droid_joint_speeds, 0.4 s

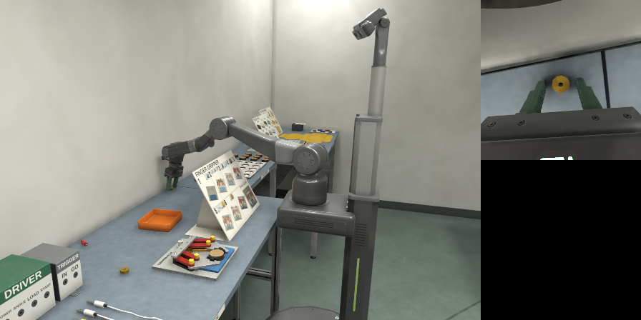R joints 12 84 22 1 61 -6, 838 -224 18, 23 -3 -97, -12 -99 0, 50. Torso joints 534. Base. Camera -125 1458 644, 31 -92 -24, -95 -32 0

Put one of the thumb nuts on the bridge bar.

[0.00, 0.01, -0.01, -0.01, 0.00, 0.01, 0.91, 0.000, 0.000, 0.000, 0.000]
